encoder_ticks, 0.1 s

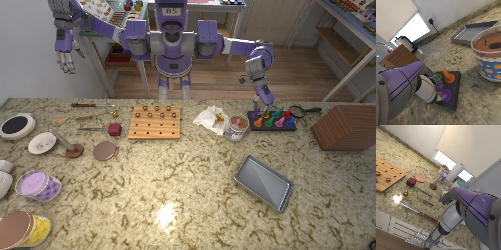R joints 110 119 -36 121 109 -86 18, 297 -437 207, 0 0 -100, 99 -12 0, 96, tips 15 -12 123, 21 106 124, 4 106 125, -13 107 122. L joints 100 85 -52 120 58 -90 68, 477 421 60, 2 3 -100, -79 -61 -4, 7, tips 15 -35 124, 24 -59 126, 6 -55 125, -10 -43 56. Torso joints 330. Base. Camera 1003 16 694, -57 6 -82, 5 100 4
3302,3403,1640,3425,3286,1066,2252,96,15,-12,123,21,106,124,4,106,125,-13,107,122,3185,3015,1451,3418,2713,1019,2821,7,15,-35,124,24,-59,126,6,-55,125,-10,-43,56,330,0,0,2048

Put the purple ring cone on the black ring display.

3302,3403,1640,3425,3286,1066,2252,96,15,-12,123,21,106,124,4,106,125,-13,107,122,3180,3020,1449,3420,2712,1027,2825,0,16,-39,123,23,-56,125,5,-55,125,-10,-44,56,330,0,0,2048
